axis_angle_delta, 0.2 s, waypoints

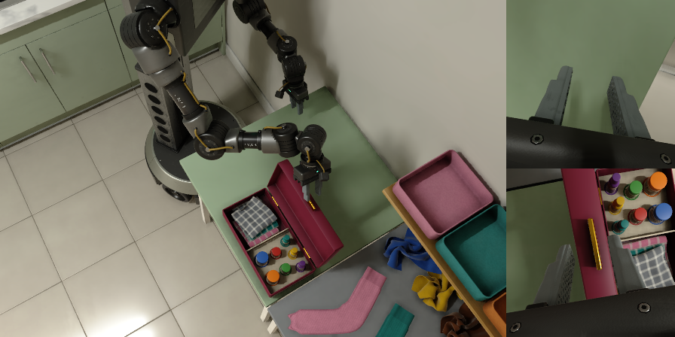R 670 -330 289, 31 -37 -87, -53 -83 16, 34. L 457 67 62, 26 -16 -95, -81 49 -31, 36. Base. Camera 714 -936 1753, -16 37 -91, 89 46 3

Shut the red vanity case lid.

right position: -0.1 0.0 -0.4; gripper: 4.1
left position: 0.0 0.0 0.0
base: 0.0 0.0 0.0
